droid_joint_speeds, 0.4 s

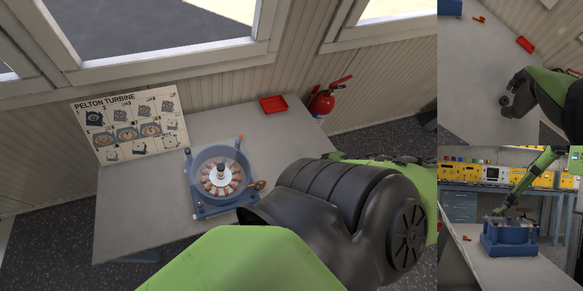R joints -48 57 48 31 69, 100 -645 37, 0 0 -100, 96 -27 0, 43, tips 15 18 124, 24 76 125, 6 76 126, -10 40 66. Torso joints 795. Base. Head -37 57. Camera 105 -42 796, 43 -33 -84, -61 -80 0

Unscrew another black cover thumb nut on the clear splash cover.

[0.00, 0.00, 0.00, 0.00, 0.00, 0.55, 0.000, 0.000, 0.000, 0.000, 0.000, 0.000, 0.000, 0.000, 0.000, 0.000, 0.000, 0.000, 0.000, 0.000, 0.000, 0.013, 0.00, 0.00]
